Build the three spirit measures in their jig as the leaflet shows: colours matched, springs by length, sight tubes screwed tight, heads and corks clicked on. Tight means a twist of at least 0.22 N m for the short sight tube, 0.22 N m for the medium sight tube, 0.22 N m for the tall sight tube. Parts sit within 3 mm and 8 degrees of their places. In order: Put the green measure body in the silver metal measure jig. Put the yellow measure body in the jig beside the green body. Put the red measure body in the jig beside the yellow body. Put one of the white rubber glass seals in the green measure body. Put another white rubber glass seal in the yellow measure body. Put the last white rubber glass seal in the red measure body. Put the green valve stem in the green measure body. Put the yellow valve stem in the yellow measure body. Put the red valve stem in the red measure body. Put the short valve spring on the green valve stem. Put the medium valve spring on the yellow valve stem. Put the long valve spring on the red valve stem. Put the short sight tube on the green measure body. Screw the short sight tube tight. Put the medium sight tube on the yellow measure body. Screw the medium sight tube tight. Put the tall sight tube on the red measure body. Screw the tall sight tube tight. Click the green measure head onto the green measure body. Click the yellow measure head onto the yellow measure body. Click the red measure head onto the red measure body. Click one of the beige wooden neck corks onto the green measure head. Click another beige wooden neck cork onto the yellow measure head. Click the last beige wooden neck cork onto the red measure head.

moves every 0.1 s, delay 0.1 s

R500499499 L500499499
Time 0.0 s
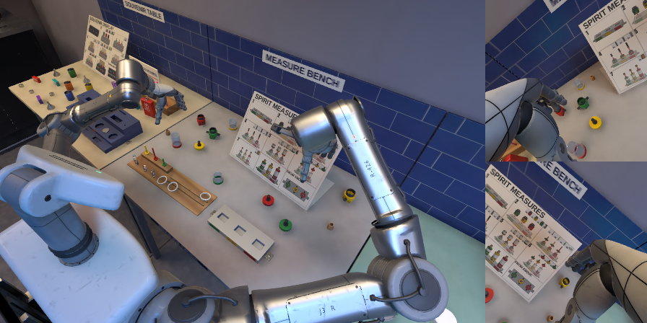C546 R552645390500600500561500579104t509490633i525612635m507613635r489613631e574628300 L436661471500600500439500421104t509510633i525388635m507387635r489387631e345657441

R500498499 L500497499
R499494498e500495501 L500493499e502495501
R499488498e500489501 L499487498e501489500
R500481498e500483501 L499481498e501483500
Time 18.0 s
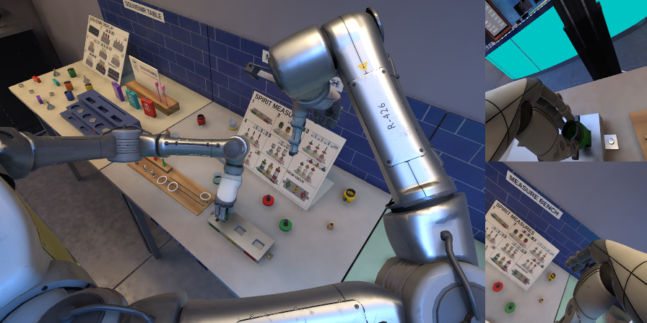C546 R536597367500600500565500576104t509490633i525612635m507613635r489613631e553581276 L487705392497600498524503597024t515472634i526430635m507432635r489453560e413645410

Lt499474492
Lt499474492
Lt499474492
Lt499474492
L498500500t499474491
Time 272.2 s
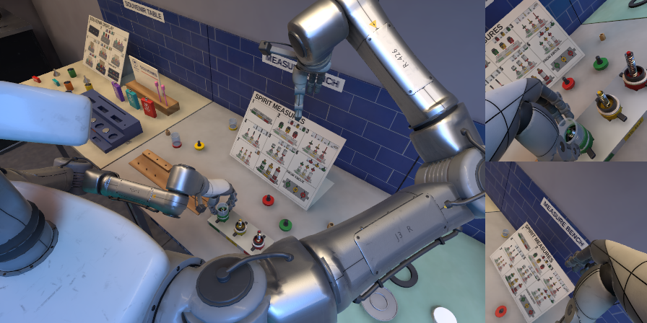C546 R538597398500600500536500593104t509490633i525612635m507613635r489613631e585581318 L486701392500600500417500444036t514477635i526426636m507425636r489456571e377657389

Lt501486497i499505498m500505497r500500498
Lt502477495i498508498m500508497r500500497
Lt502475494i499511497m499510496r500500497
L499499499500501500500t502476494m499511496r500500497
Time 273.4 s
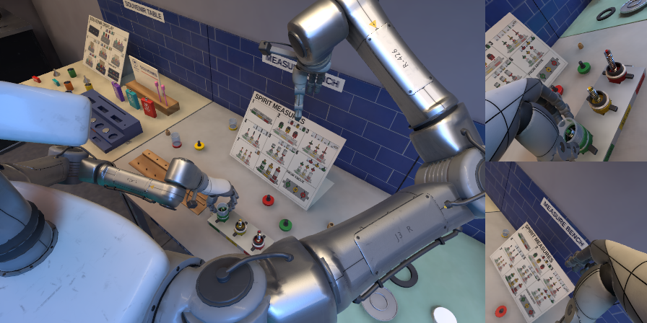C546 R538597398500600500536500593104t509490633i525612635m507613635r489613631e585581318 L486701392500600501404500472033t514475634i525427636m506426635r489455561e374651394

L498500499499549500500t501477494r500499499
L498499500499549500500t501477494
L498499501499546500500t501477494
L498499502499543500500t501477494
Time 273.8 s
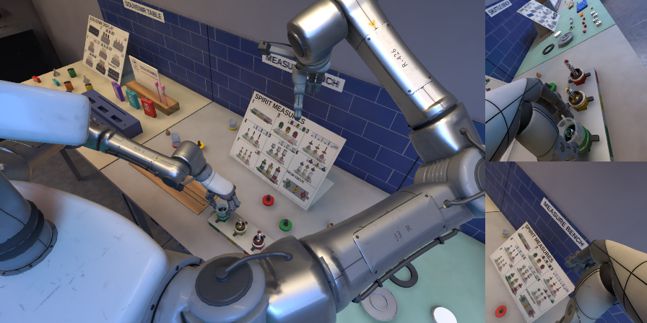C546 R538597399500600500536500593104t509490633i525612635m507613635r489613631e585581318 L486701392500600501407500536033t514475634i525427635m506426635r489454560e379626408

L498499501499543501500t501477494
L498499500499545501500t500477494
L499500499499549501500t500477494
L499500500499553501500t500477494
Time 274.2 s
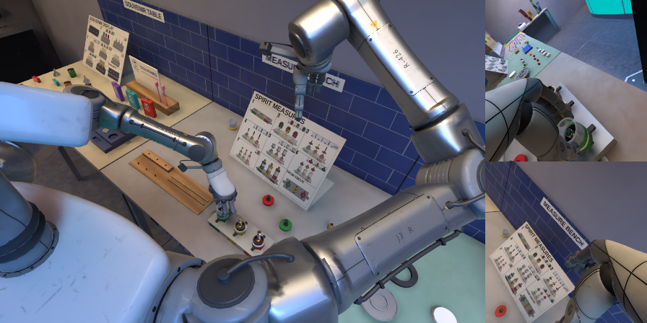C546 R538597398500600500536500593104t509490633i525612635m507613635r489613631e585581318 L486701393501600501446500584033t514475634i525427636m506426635r489454560e394613413

L499499500500555501500t500477494
L499499500500554501500t500477494e556502488
L500499500500554501500t500477494
L500500500501555501500t500477494e553497484
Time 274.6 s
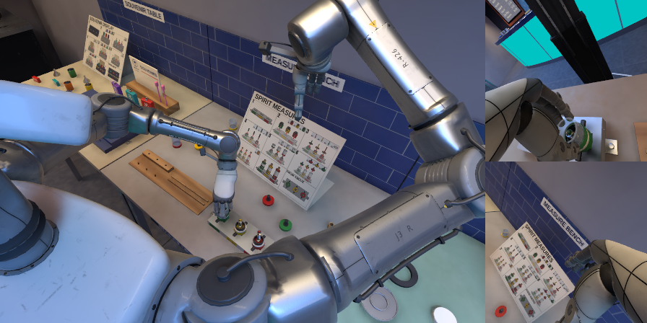C546 R538597398500600500536500593104t509490633i525612635m507613635r489613631e585581318 L486701393501600499518501598033t514475634i525427636m506426635r489454560e412617409

L500500500502555501500t500477494
L499499500502554501500t499477494e541494485
L500499499501554501500t499477494
L500499499501554501500t499477494
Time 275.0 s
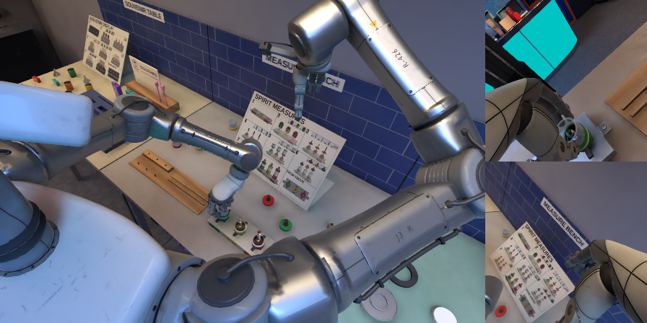C546 R538597398500600500536500593104t509490633i525612635m507613635r489613631e585581318 L486701393501600499582500558033t514475634i525427636m506426635r489454560e429615403

L500500499501555500500t499477494m501510497e520490492
L500499499502551500500t499477494
L499499499501533500500t499477494
L499499499501514500500t499477494
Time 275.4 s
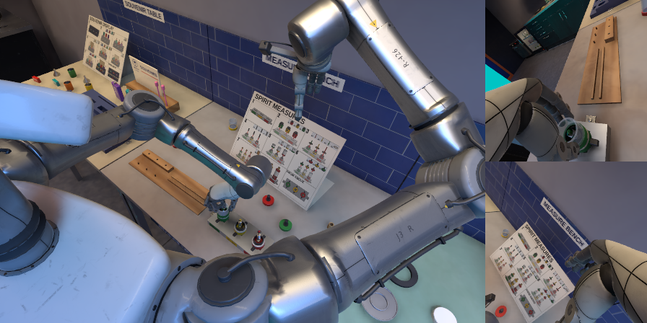C546 R538597398500600500536500593104t509490633i525612635m507613635r489613631e585581318 L486701393500600499599500489033t514475634i526426636m507426635r489454560e437611401

Lt499477494
Lt499477494
Lt499483496i499509498m500508498
Lt499494499i500503499m500503499
Lt500501500i500499500m500499500
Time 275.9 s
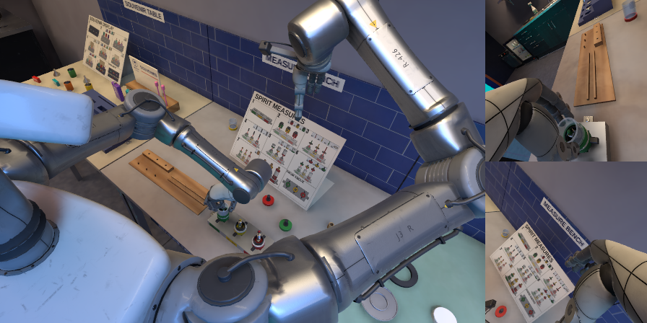C546 R538597398500600500536500593104t509490633i525612635m507613635r489613631e585581318 L486701393500600500599500484034t514476634i526426636m507425635r489454560e437610401

hold
Lt500501500i499499500
Lm500499500
Lt500503500i500497500m500497500
Lt499506500i500492500m500493500r500501503
Lt499506500i500490500m500492500r500502506
Lt499503500i500494500m500495500r500503507
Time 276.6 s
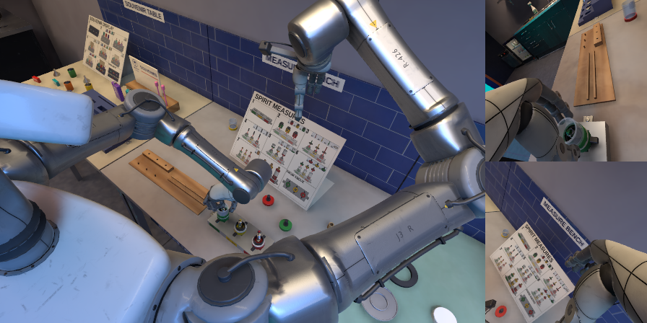C546 R538597398500600500536500593104t509490633i525612635m507613635r489613631e585581318 L487701393500600500599500484043t514480634i526421636m507420635r489454561e437610401

Lr500501506
Lr500500505
Li500501500r500500503
L498500499r500500502
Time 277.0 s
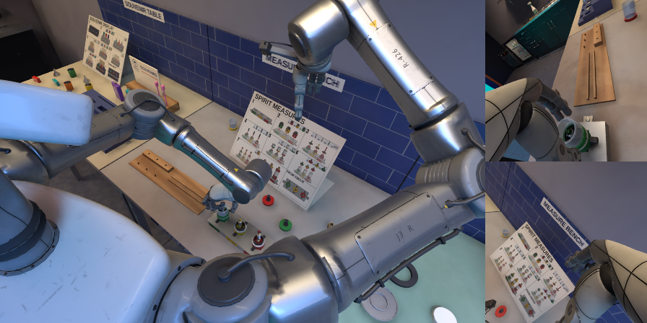C546 R538597398500600500536500593104t509490633i525612635m507613635r489613631e585581318 L487701393500600500599500484052t513483634i526415636m507415635r489456569e437610401

L498500498500496500500
L498499498500477500500
L498499499500457500500
L498499500500445500500e489512503
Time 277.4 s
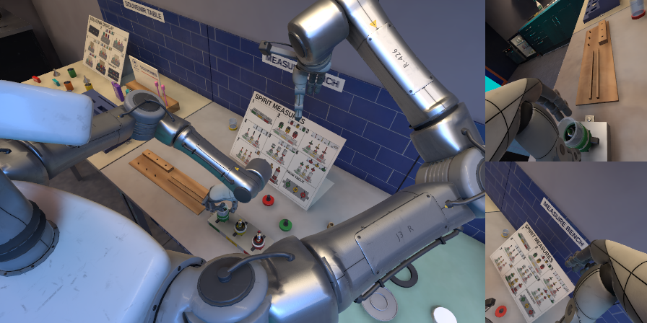C546 R538597398500600500536500593104t509490633i525612635m507613635r489613631e585581318 L486701392500600500600500496051t513483634i526416636m507415635r489456571e437611401

L498499500500443500500
L498499499500443500500e476509509
L498499499499443499500
L499499499499442499500e461505514
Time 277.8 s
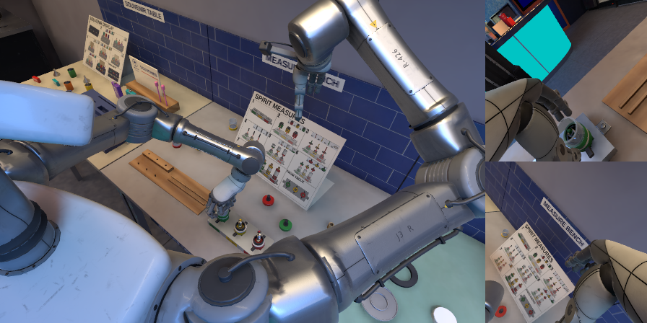C546 R538597399500600500536500593104t509490633i525612635m507613635r489613631e585581318 L486701393499600501573500568051t513483634i526416636m507415635r489456571e429615403

L499499499499442499500
L499499500500443499500
L498499500500443499500e446501511
L498499500500443499500
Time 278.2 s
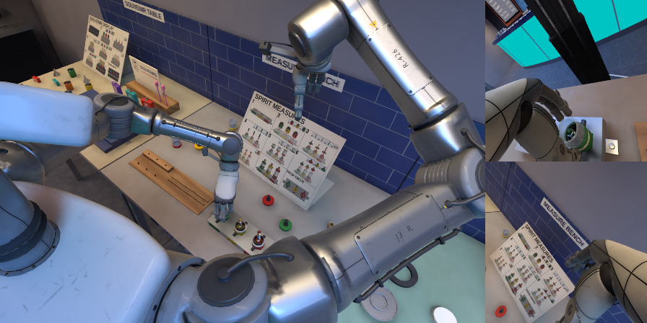C546 R538597398500600500536500593104t509490633i525612635m507613635r489613631e585581318 L486701392499600501501499600051t513483634i526416636m507415635r489456571e411617409

L499499500500443498500e450492507
L499499499500448498500
L499498498500454498500e464498501
L499498497500457498500e462523493
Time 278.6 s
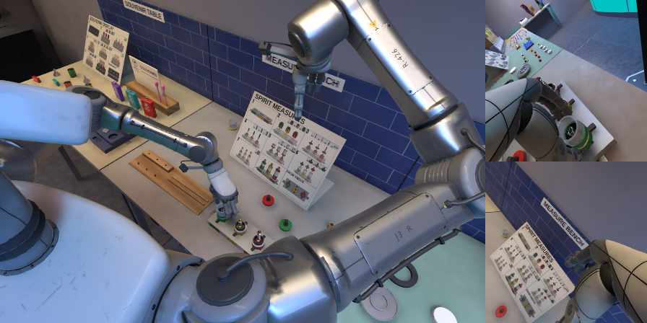C546 R538597398500600500536500593104t509490633i525612635m507613635r489613631e585581318 L486702393498600501430498571051t513483634i526416636m507415635r489456571e393613413

L499499496500457498500
L499499497500455498500e463565473
L500499498501451498500
L500500499502446498500
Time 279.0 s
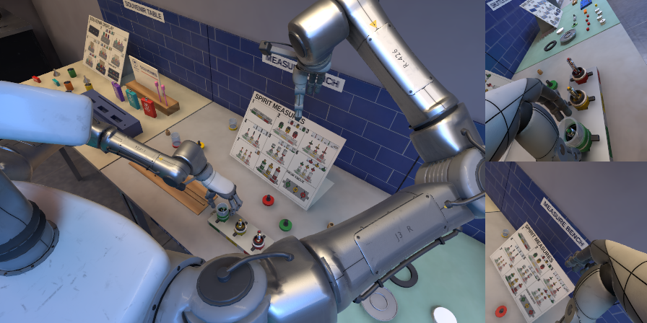C546 R538597398500600500536500593104t509490633i525612635m507613635r489613631e585581318 L486701392498600499402498517051t513483634i526416636m507415635r489456571e378628407

L500499500502443499500
L500499500502442499500
L500499499502442500500e534551459
L500499499502444500500
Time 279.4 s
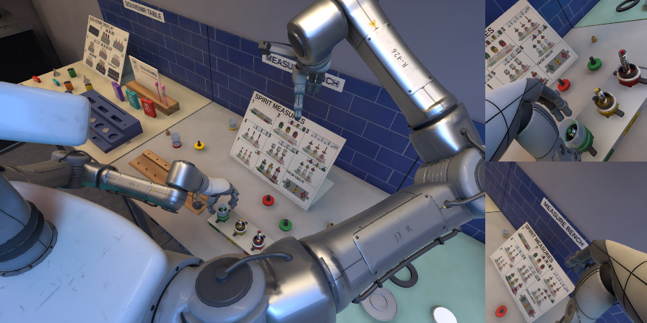C546 R538597398500600500536500593104t509490633i525612635m507613635r489613631e585581318 L486701393500600498418499443051t513483634i526416636m507415635r489456571e377656390

L500498499502461500500
L500499498502482501500
L499499499
hold
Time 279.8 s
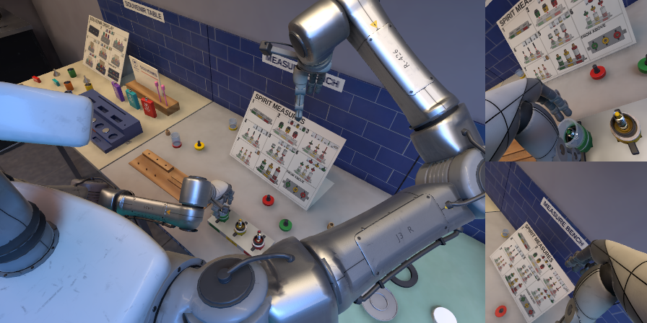C546 R539597398500600500536500593104t509490633i525612635m507613635r489613631e585581318 L487701392501600499461499408051t513483634i526416636m507415635r489456571e389669378

Lt500499500i500502500m500501500
Lt501495500i500505500m500505500
Li500506500
Lt501495500i500506500m500505500
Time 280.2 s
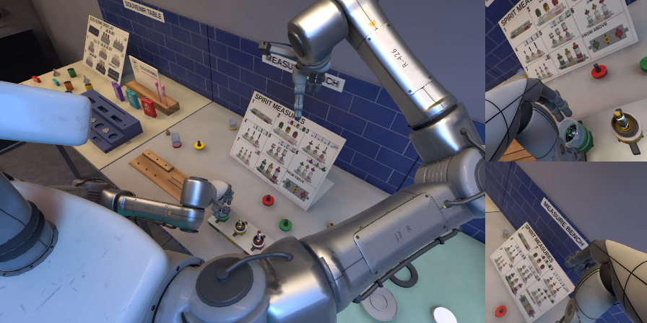C546 R538597399500600500536500593104t509490633i525612635m507613635r489613631e585581318 L486701393500600500461500408048t513482634i526418636m507417635r489456571e390669378

Lt501496500i500506500m500505500
Lt501496500i500506500m500505500
Lt500501500i500507500m500505500
Li500501500m500505500
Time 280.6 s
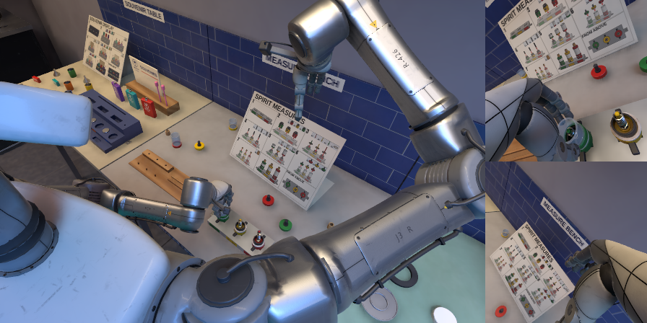C546 R538597398500600500536500593104t509490633i525612635m507613635r489613631e585581318 L486701393500600500461500408037t514477634i526425636m507424635r489456571e390669378

Lt501491499i499504499m500503499
Lt502480496i499507498m500505498r500500497
Lt503473493i499512496m499508496
L499499500500501500500t502475493m499510496r500500497
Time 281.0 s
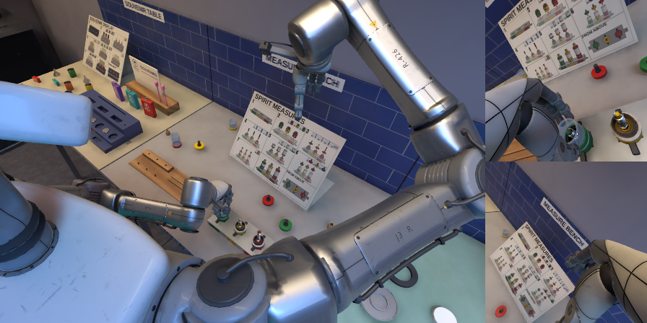C546 R538597398500600500536500593104t509490633i525612635m507613635r489613631e585581318 L486701393500600500461500408034t514477634i526426636m507426635r489456570e390669378

L499499500500502500500t502476494i498514496m499512496r500500497
L499499500500504500500t502476494r500500497
L499499499500506500500t502476494r500500497
L498499499500510499500t502476493r500499497e490491510
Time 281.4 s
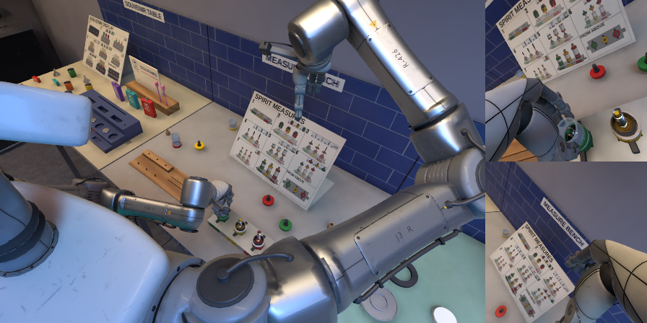C546 R538597398500600500536500593104t509490633i525612635m507613635r489613631e585581318 L487701393500600500458500409033t514475634i526427635m506426635r489456566e389668379

L498499500500515499500t502476493m500511496r500499497
L498499500500522500500t502476494r500499497
L499499499500530500500t502476494
L498499499500540499500t502476494r500499498
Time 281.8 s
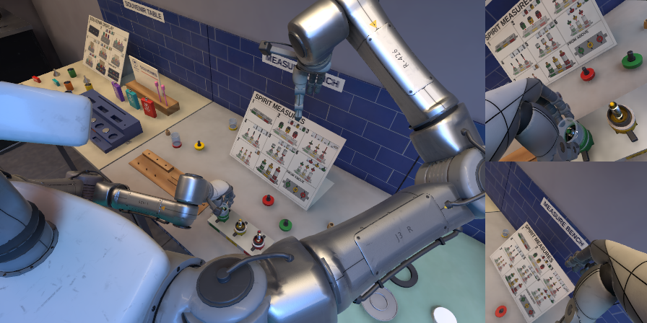C546 R538597398500600500536500593104t509490633i525612635m507613635r489613631e585581318 L486701393500600500440500420033t514476634i526427635m506426635r489455562e384664384

L498499499499548499500t502476494e473455535
L498499500499552499500t502476494r500499499
L498499500499553499500t502476494
L498499499499552499500t502475494
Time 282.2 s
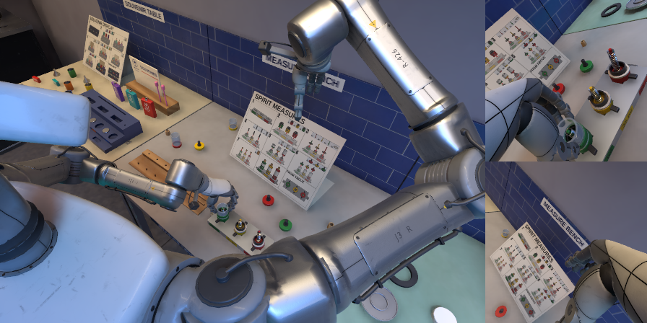C546 R538597398500600500536500593104t509490633i525612635m507613635r489613631e585581318 L486701392499600501404499471033t514476634i526427635m506426635r489454560e375648397

L498499500498549500500t501476494
L497499501498545500500t501475494
L497499502499542500500t501476494e542442520
L498499501500541500500t501476494
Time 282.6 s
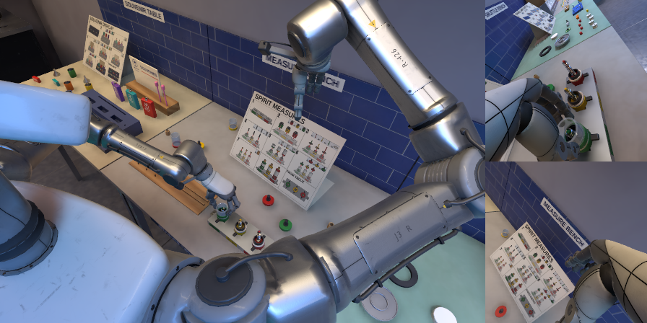C546 R538597398500600500536500593104t509490633i525612635m507613635r489613631e585581318 L486701392500600501408500540033t514475634i526427635m506426635r489454560e383619411

L498500500499546501500t501476494
L498500499499551501500t501476494
L498500499499553501500t501476494
L499500500499554501500t501476493e552509490
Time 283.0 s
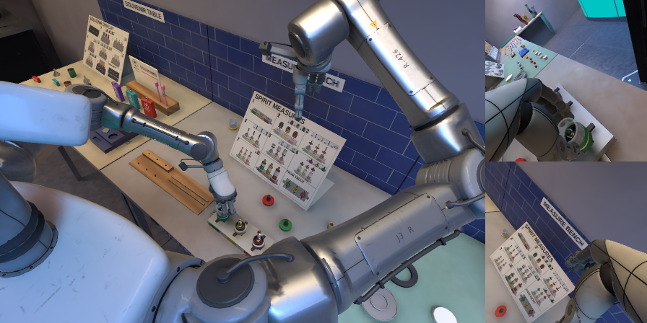C546 R538597398500600500536500593104t509490633i525612635m507613635r489613631e585581318 L486701393501600501450500587033t514475634i526427635m506426635r489454560e397614412

L499499500500554502500t501476493
L499499500501554502500t501476494e556500486
L499500500501554501500t501476494
L499500500501554501500t501476494e548497484
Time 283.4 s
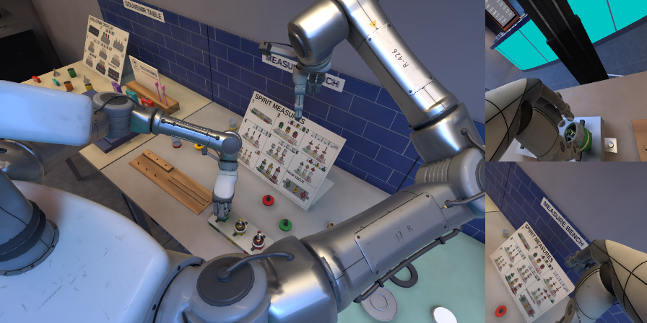C546 R538597398500600500536500593104t509490633i525612635m507613635r489613631e585581318 L486701393501600500523500597033t514475634i526427635m506426635r489454560e416616408

L499500500501554501500t501476493
L500499500501552501500t500476493i498514496m501510497
L500499500501536501500t500477493i498515496e523496490
Lt500477494i498517496
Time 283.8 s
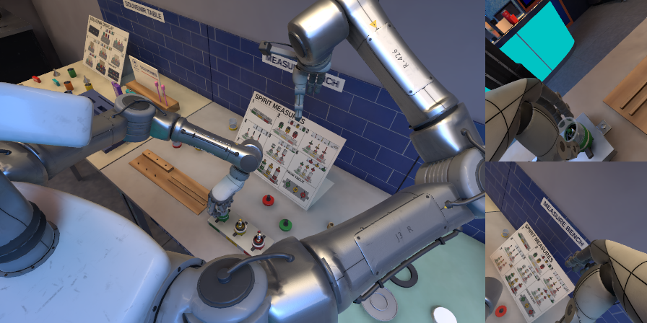C546 R538597398500600500536500593104t509490633i525612635m507613635r489613631e585581318 L486701393501600499583500556032t514474634i526425636m505427635r489454560e431615403

Lt500478494i498518495
Lt499478494
Lt499483496i499515497m501506498
L498500502501502500500t500493499i500506499m500502499
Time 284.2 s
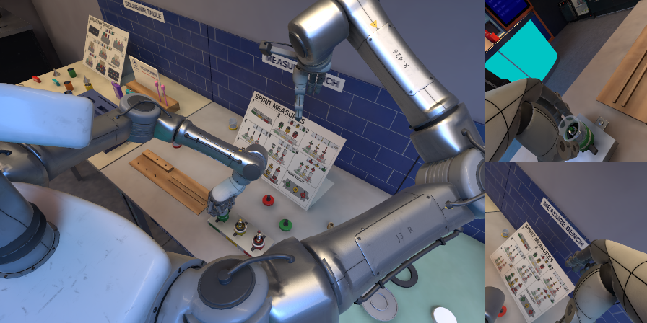C546 R538597398500600500536500593104t509490633i525612635m507613635r489613631e585581318 L486701392500600499589500545031t515474634i525424636m506428635r489454560e433614402

Lt500500499i500499500m500499500
Lt500501500
L498500502i500499500m500499500
L498500501t500501500m500499500
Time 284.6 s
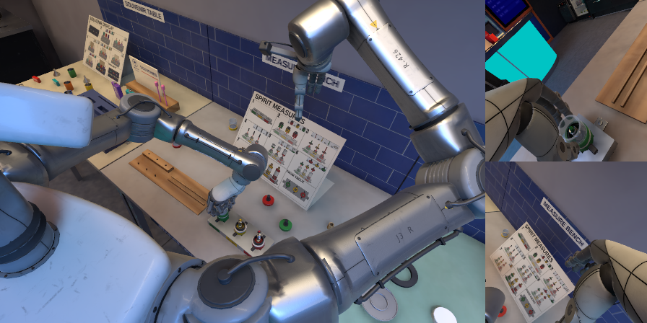C546 R538597398500600500536500593104t509490633i525612635m507613635r489613631e585581318 L486701393500600500590500544035t514475634i525422636m505427635r489454560e433613402

Lt500502500i500498500m500497500
Lt499506500i500494500m501492501r500501503
Lt499508500i500492499m501487500r500501506
Lt499508500i500493499m501488500r500501506
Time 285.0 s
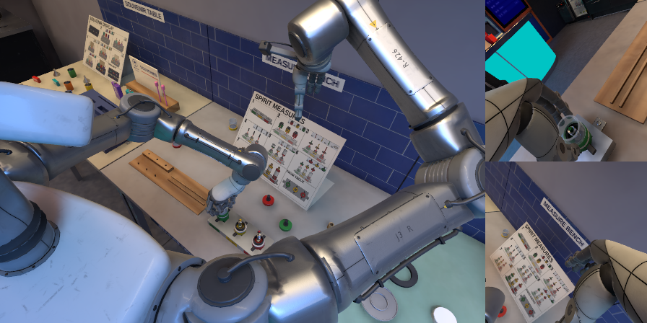C546 R538597398500600500536500593104t509490633i525612635m507613635r489613631e585581318 L486701393500600500590500544041t514478634i525419636m506423635r489454561e433613402

Lm501494500r500501506
Lr500501505
L499497499r500501504
L499488499
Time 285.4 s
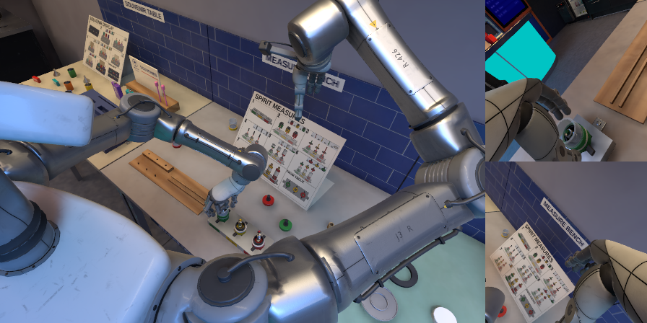C546 R538597398500600500536500593104t509490633i525612635m507613635r489613631e585581318 L486701393500600500590500544057t513486634i525412635m507412635r489456569e433613402

L498477500500499500500
L492472505500494500500
L486474512500489500500
L481483518500484500500e477487512
